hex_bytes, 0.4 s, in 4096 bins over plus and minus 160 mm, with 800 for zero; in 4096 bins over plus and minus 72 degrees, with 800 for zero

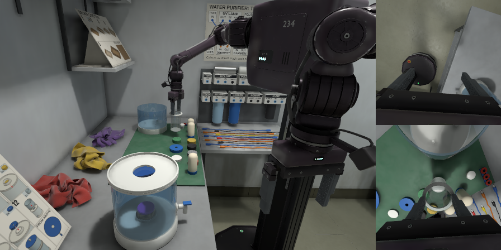R -57 388 1218, 0 100 0, 44 0 90, 61. L 209 273 321, 0 100 0, -98 0 -19, 110. Base. Camera 1322, 1 36 93, 100 -3 0

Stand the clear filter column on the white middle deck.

6D65106EE80080080088F800800800800800800000800800800
